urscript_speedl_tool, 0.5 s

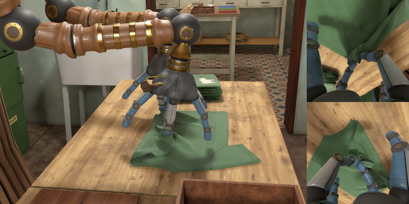R 24 438 991, -18 98 4, 5 -4 100, 0, tips 0 -12 174, 116 0 177, 0 7 171, -116 0 177. L 21 454 1246, -8 100 2, -23 0 -97, 21, tips 0 22 178, 137 0 164, 0 -19 177, -138 0 164. Camera 500, -1 34 94, 100 3 0

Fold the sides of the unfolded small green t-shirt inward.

speedl(in_tool([-0.039, -0.015, 0.001, 0.01, 0.02, -0.09]), a=5) # right
rq_move(255) # right
set_thumb([0.000, 0.000, 0.000]) # right
set_index([0.000, 0.000, 0.000]) # right
set_middle([0.000, 0.000, 0.000]) # right
set_ring([0.000, 0.000, 0.000]) # right
speedl(in_tool([-0.001, -0.006, -0.004, 0.00, 0.00, 0.00]), a=5) # left
rq_move(195) # left
set_thumb([0.000, 0.023, 0.000]) # left
set_index([0.005, 0.000, -0.003]) # left
set_middle([0.000, -0.021, 0.000]) # left
set_ring([-0.003, 0.000, -0.004]) # left
